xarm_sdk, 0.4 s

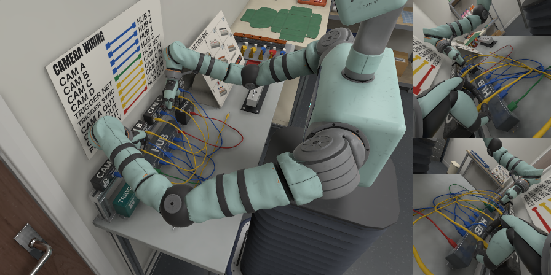R 541 -91 137, -6 0 -100, 0 100 0, 0, tips 15 31 89, 16 46 91, 6 38 52. L 542 140 136, -6 0 -100, -2 100 0, 0, tips 16 -31 90, 16 -46 91, 5 -38 53. Base. Camera 140 629 829, 24 -65 -72, -94 -35 0
right.set_servo_cartesian([540.6, -91.2, 137.4, 180.0, -3.2, -179.8])
right.set_gripper_position(0)
right.move_thumb(15.1, 30.8, 89.3)
right.move_index(15.7, 46.3, 90.8)
right.move_middle(5.7, 38.4, 52.5)
left.set_servo_cartesian([541.9, 139.9, 136.1, -179.8, -3.6, -178.8])
left.set_gripper_position(0)
left.move_thumb(15.9, -30.8, 89.5)
left.move_index(15.8, -46.3, 90.9)
left.move_middle(5.3, -37.7, 52.7)
base.move(0.0, 0.0, 0.0)

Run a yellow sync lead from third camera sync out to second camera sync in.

right.set_servo_cartesian([541.3, -91.0, 136.8, 179.8, -2.8, -179.3])
right.move_thumb(17.8, 47.2, 80.1)
right.move_index(19.8, 29.7, 78.0)
right.move_middle(5.7, 38.4, 52.4)
left.set_servo_cartesian([546.8, 139.3, 137.3, -179.8, -3.6, -178.6])
left.set_gripper_position(4)
left.move_thumb(18.8, -47.0, 80.5)
left.move_index(19.7, -29.4, 77.1)
left.move_middle(5.3, -37.8, 52.7)
base.move(0.0, -0.1, 0.0)
